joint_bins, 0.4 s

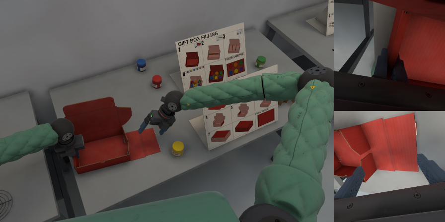R joints 88 55 -117 112 -83 39 -129, 675 -201 89, 3 48 -88, -5 -87 -48, 100. L joints 74 42 -101 107 71 -73 66, 694 145 36, 0 0 -100, -5 -100 0, 9. Torso joints 781. Base. Camera 66 -16 1076, 56 -23 -80, -34 -94 4

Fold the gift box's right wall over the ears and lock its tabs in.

128 128 128 128 128 128 128 232 126 132 131 129 131 136 124 12 128 128 128 128
